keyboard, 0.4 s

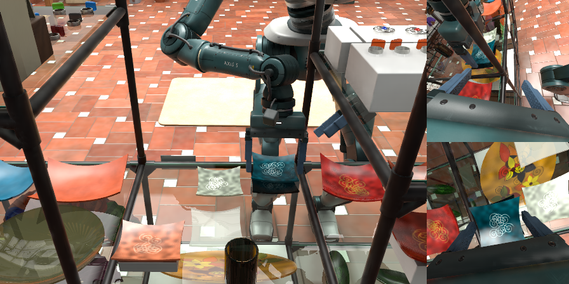R 128 493 678, -1 97 -24, -100 1 9, 99. L 257 461 775, -77 58 -28, 8 51 85, 110. Camera 538, -1 53 85, 100 1 0

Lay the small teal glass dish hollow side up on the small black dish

R> f5 s2 x6
